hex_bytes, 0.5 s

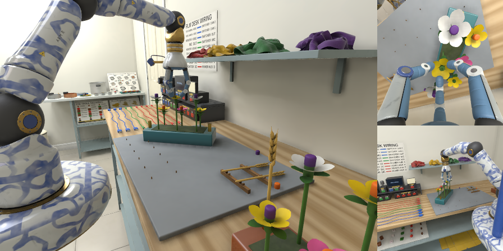R -55 110 832, -4 100 -7, 54 8 84, 31, tips 0 -21 147, 22 12 148, -22 11 147. Base. Camera 323, -1 28 96, 100 3 0

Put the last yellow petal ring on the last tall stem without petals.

8018017F7800800800A3480075280D8AD85E81374A86D812800800800
